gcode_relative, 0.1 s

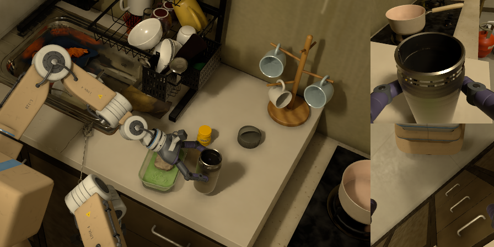R 283 28 967, 0 0 -100, 0 100 0, 126, tips 0 -74 146, 0 74 147. L 598 237 968, 79 -40 -47, -45 -89 0, 59, tips 0 38 146, 0 -38 146. Camera 163 -706 2340, 23 61 -76, 96 -28 7

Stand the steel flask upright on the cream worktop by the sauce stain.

T1 G91 G1 X-0.3 Y-0.2 Z0.1
T2 G91 G1 X0.5 Y-0.4 Z-8.3 A0.0 B0.0 C0.0 S43.9
